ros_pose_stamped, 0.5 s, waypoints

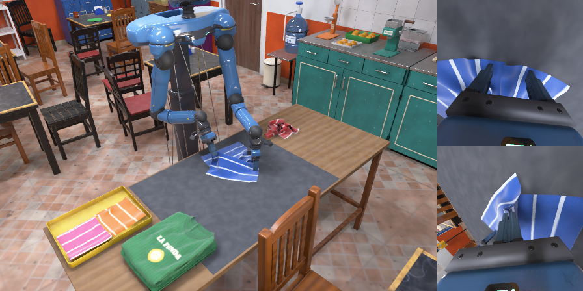R 392 -155 893, 52 -4 -85, -85 6 -53, 3. L 550 15 814, 0 0 -100, 79 -62 0, 70. Base. Camera 1600 -1104 1981, -64 52 -56, 65 76 -3
right_pose: {position: {x: 0.3921, y: -0.1554, z: 0.8932}, orientation: {x: -0.657, y: 0.703, z: -0.200, w: 0.186}}
right_gripper: {position: 0.0026}
left_pose: {position: {x: 0.5501, y: 0.0148, z: 0.8136}, orientation: {x: 0.899, y: 0.438, z: 0.000, w: 0.000}}
left_gripper: {position: 0.0702}
base: {forward: 0.0000, left: 0.0000, turn_left: 0.000}

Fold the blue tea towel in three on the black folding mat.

right_pose: {position: {x: 0.3928, y: -0.1554, z: 0.8931}, orientation: {x: -0.657, y: 0.702, z: -0.200, w: 0.187}}
right_gripper: {position: 0.0017}
left_pose: {position: {x: 0.5580, y: 0.0086, z: 0.8103}, orientation: {x: 0.899, y: 0.438, z: 0.000, w: 0.000}}
left_gripper: {position: 0.0862}
base: {forward: 0.0000, left: -0.0002, turn_left: 0.000}
